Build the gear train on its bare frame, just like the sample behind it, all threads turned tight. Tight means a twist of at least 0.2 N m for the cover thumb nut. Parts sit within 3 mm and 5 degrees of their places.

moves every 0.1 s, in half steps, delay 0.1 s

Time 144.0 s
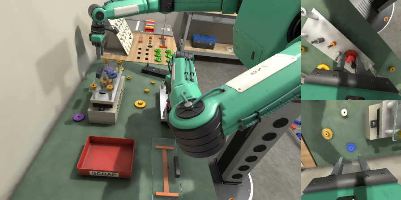C538 R442607471499600500498500400046e525537512 L537625403500600500552500415032e531562311

L502450500
L500440498
L492436498
L480440503500500500505
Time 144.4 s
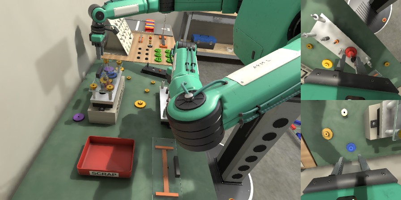C538 R442607471499600500498500400046e525537512 L537614403500600500552500415032e529557310

L458468511498498500500
L436498518
L427514522500498500500e489492518
L423514522502496500500
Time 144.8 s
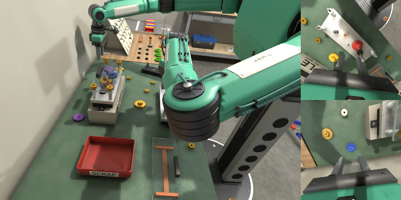C538 R442607471499600500498500400046e525537512 L526609405500600500553500415037e526553313

L421514524
L421516526
L427522522500498502500
L438530516
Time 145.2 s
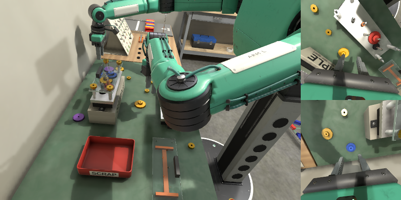C538 R442607471499600500498500400046e525537512 L509613410501600500555500416037e524552318

L460544507e499512520
L482552503
L496552500
L502546500
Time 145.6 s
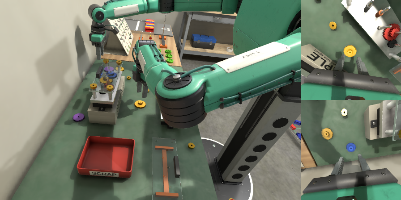C538 R442607471499600500498500400046e525537512 L501623412500600500555500417037e523555323

L502536500
L502526500
L502514500
hold
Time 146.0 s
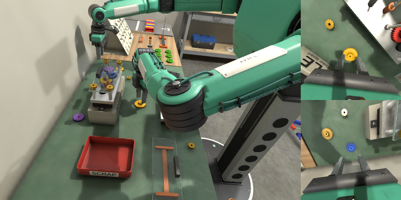C538 R442607471499600500498500400046e525537512 L501630412500600500555500417037e525559324

hold
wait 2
L500504498500510500496
L498512500500518500500
L500518500500514500500
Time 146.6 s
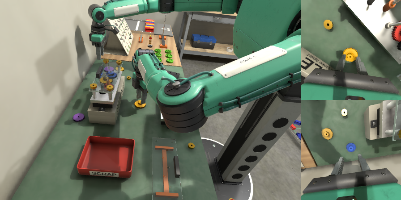C538 R442607471499600500498500400046e525537512 L501631412500600500551500414033e525560324

L500518500500508500500
L502516498
L502510498
L502504498
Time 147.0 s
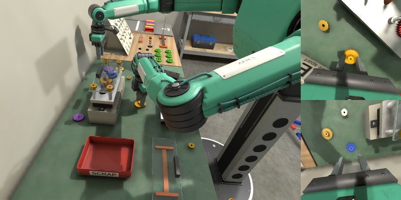C538 R442607471500600500498500400046e525537512 L501634412500600500546500411033e525561325

hold
hold
L504500498500500500467
hold
L502498500
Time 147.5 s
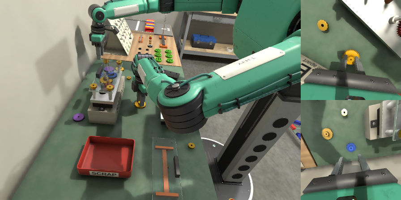C538 R442607471500600500498500400046e525537512 L501635412500600500546500411022e526562325

hold
hold
L502498498
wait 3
L502496500
L500492500
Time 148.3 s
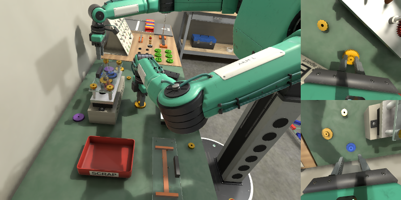C538 R442607471500600500498500400046e525537512 L501635412500600500546500411022e526562325

L500486502e494490502
L502482500e494488502
L502480500e496490500
L502478500e496490500
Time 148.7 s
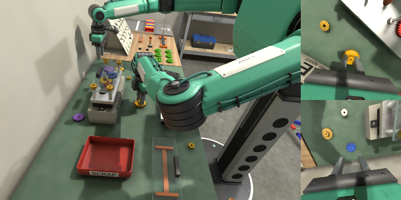C538 R442607471500600500498500400046e525537512 L501633413500600500546500411022e525560325

L502472500
L500462498
L502448498
L504436498
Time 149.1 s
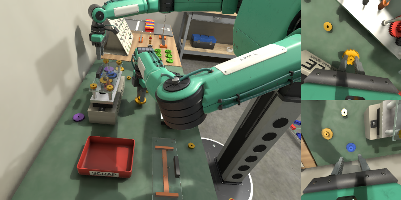C538 R442607471500600500498500400046e525537512 L500627412500600500546500411022e524557324

L502424498
L504418498e488460494
L520430497e490464494
L540450497
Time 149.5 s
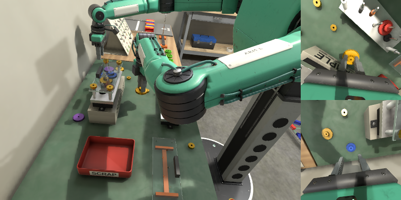C538 R442607471500600500498500400046e525537512 L501612412500600500546500411022e522550322

L566474494
L584490494
L592500493500502500500
L590500495
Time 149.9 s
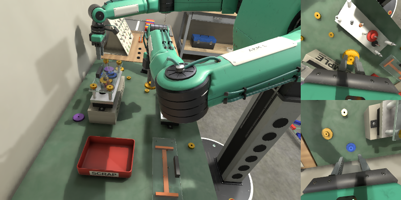C538 R442607471500600500498500400046e525537512 L513606412500600500546500411022e522549319

L580500496e504510500
L566504496e502508502
L544514499
L522524499
